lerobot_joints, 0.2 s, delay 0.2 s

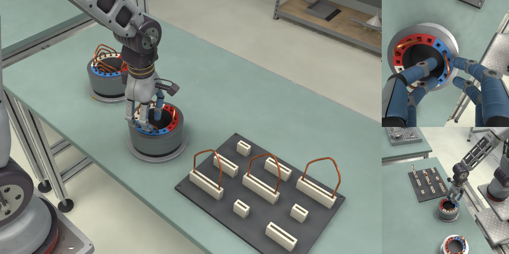R joints 1 11 131 0 38 160, 667 -6 977, 1 0 -100, -94 -33 0, 25, tips 19 -20 146, 18 20 146, -18 20 146, -18 -20 146. Torso joints 409. Base. Camera 217 -539 1636, 54 46 -71, 66 -75 1
{"j1.pos": 0.8, "j2.pos": 10.7, "j3.pos": 130.8, "j4.pos": 0.0, "j5.pos": 38.2, "j6.pos": 159.9, "grip.pos": 20, "thumb_x.pos": 18.9, "thumb_y.pos": -20.3, "thumb_z.pos": 146.2, "index_x.pos": 18.4, "index_y.pos": 20.5, "index_z.pos": 146.0, "middle_x.pos": -18.4, "middle_y.pos": 20.2, "middle_z.pos": 146.4, "ring_x.pos": -18.4, "ring_y.pos": -20.3, "ring_z.pos": 146.2, "t1.pos": 409.2, "forward.pos": 0.0, "left.pos": 0.0, "turn_left.pos": 0.0}

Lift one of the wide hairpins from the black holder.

{"j1.pos": 1.6, "j2.pos": 7.2, "j3.pos": 128.1, "j4.pos": 0.0, "j5.pos": 44.4, "j6.pos": 154.1, "grip.pos": 20, "thumb_x.pos": 18.9, "thumb_y.pos": -19.8, "thumb_z.pos": 146.2, "index_x.pos": 18.4, "index_y.pos": 19.8, "index_z.pos": 146.0, "middle_x.pos": -18.4, "middle_y.pos": 20.4, "middle_z.pos": 146.3, "ring_x.pos": -18.4, "ring_y.pos": -20.4, "ring_z.pos": 146.1, "t1.pos": 409.2, "forward.pos": 0.0, "left.pos": 0.0, "turn_left.pos": 0.0}
